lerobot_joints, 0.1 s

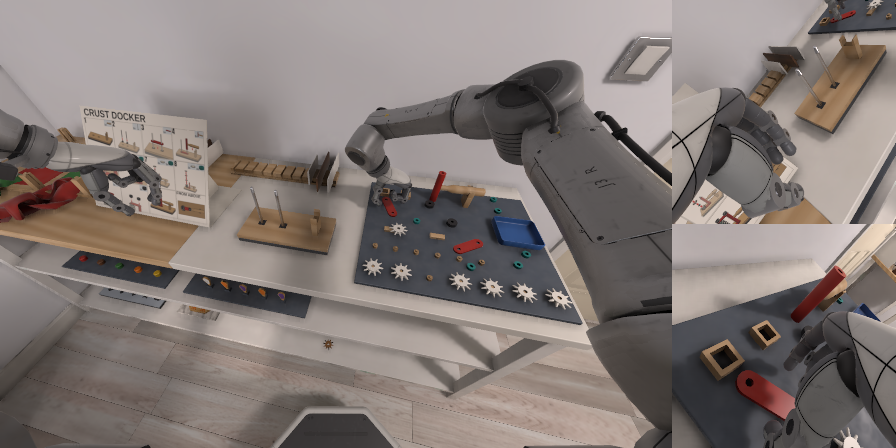R joints 98 30 -113 59 -90 86 -52, 717 -169 33, 0 0 -100, 16 -99 0, 40, tips 13 14 128, 16 92 134, 7 47 80, -11 43 72. L joints 120 107 -129 107 -55 43 145, 511 406 203, 0 0 -100, -78 62 0, 30, tips 15 -28 135, 26 -74 136, 7 -74 135, -11 -44 71. Torso joints 630. Base. Head 0 46. Camera 136 2 530, 70 0 -72, 0 -100 0
{"right_j1.pos": 98.0, "right_j2.pos": 29.6, "right_j3.pos": -112.9, "right_j4.pos": 59.4, "right_j5.pos": -90.1, "right_j6.pos": 85.6, "right_j7.pos": -52.3, "right_grip.pos": 38, "right_thumb_x.pos": 13.1, "right_thumb_y.pos": 13.8, "right_thumb_z.pos": 127.5, "right_index_x.pos": 16.4, "right_index_y.pos": 92.3, "right_index_z.pos": 133.8, "right_middle_x.pos": 6.6, "right_middle_y.pos": 47.2, "right_middle_z.pos": 80.2, "right_ring_x.pos": -10.9, "right_ring_y.pos": 43.4, "right_ring_z.pos": 71.6, "left_j1.pos": 120.1, "left_j2.pos": 107.0, "left_j3.pos": -129.4, "left_j4.pos": 107.5, "left_j5.pos": -55.0, "left_j6.pos": 43.4, "left_j7.pos": 144.8, "left_grip.pos": 29, "left_thumb_x.pos": 14.7, "left_thumb_y.pos": -27.6, "left_thumb_z.pos": 134.7, "left_index_x.pos": 25.5, "left_index_y.pos": -73.7, "left_index_z.pos": 135.9, "left_middle_x.pos": 6.7, "left_middle_y.pos": -73.5, "left_middle_z.pos": 135.4, "left_ring_x.pos": -10.9, "left_ring_y.pos": -43.7, "left_ring_z.pos": 71.0, "t1.pos": 629.8, "forward.pos": 0.0, "left.pos": 0.0, "turn_left.pos": 0.0, "pan.pos": 0.1, "tilt.pos": 45.7}

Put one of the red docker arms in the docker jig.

{"right_j1.pos": 97.5, "right_j2.pos": 29.3, "right_j3.pos": -113.0, "right_j4.pos": 59.2, "right_j5.pos": -90.4, "right_j6.pos": 85.2, "right_j7.pos": -52.1, "right_grip.pos": 31, "right_thumb_x.pos": 14.2, "right_thumb_y.pos": 18.5, "right_thumb_z.pos": 123.0, "right_index_x.pos": 16.4, "right_index_y.pos": 82.3, "right_index_z.pos": 124.6, "right_middle_x.pos": 7.0, "right_middle_y.pos": 47.2, "right_middle_z.pos": 80.3, "right_ring_x.pos": -10.9, "right_ring_y.pos": 43.4, "right_ring_z.pos": 71.2, "left_j1.pos": 120.1, "left_j2.pos": 107.0, "left_j3.pos": -129.4, "left_j4.pos": 107.5, "left_j5.pos": -55.0, "left_j6.pos": 43.4, "left_j7.pos": 144.8, "left_grip.pos": 29, "left_thumb_x.pos": 14.9, "left_thumb_y.pos": -27.6, "left_thumb_z.pos": 134.7, "left_index_x.pos": 25.5, "left_index_y.pos": -73.7, "left_index_z.pos": 135.8, "left_middle_x.pos": 6.6, "left_middle_y.pos": -73.6, "left_middle_z.pos": 135.3, "left_ring_x.pos": -10.9, "left_ring_y.pos": -43.8, "left_ring_z.pos": 71.0, "t1.pos": 629.9, "forward.pos": 0.1, "left.pos": 0.2, "turn_left.pos": 0.0, "pan.pos": 0.2, "tilt.pos": 45.6}
